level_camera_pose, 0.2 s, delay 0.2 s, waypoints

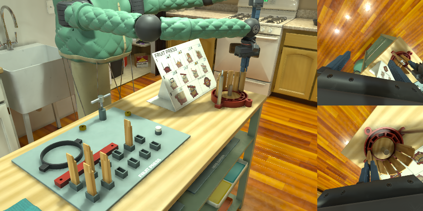R 437 450 1306, 0 100 0, -94 0 -35, 5. L 554 253 1601, 0 100 0, -16 0 -99, 110. Base. Camera 615, 0 45 89, 100 0 0
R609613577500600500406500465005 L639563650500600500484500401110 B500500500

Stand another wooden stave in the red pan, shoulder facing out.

R609614576500600500406500465000 L639563650500600500483500401110 B500500499
